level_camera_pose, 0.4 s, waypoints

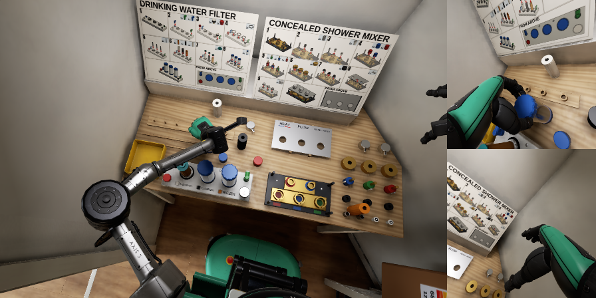R 482 558 268, 6 98 20, 25 -21 95, 96, tips 15 -12 123, 21 106 124, 4 106 125, -13 107 122, -28 104 102. L -70 884 353, 0 100 0, 56 0 -83, 48, tips 15 -14 125, 24 -77 126, 7 -77 126, -10 -43 56, -22 -42 51. Base. Camera 1023, -1 95 32, 100 1 0
R621639317506598520525479595096t500500500i500500500m500500500r500500500l500500500 L482721338500600500556500417048t500500500i500500500m500500500r500500500l500500500 B500500500

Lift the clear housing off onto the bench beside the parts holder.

L482721338500600500556500417049t500501500i500499500m500499500r499500500
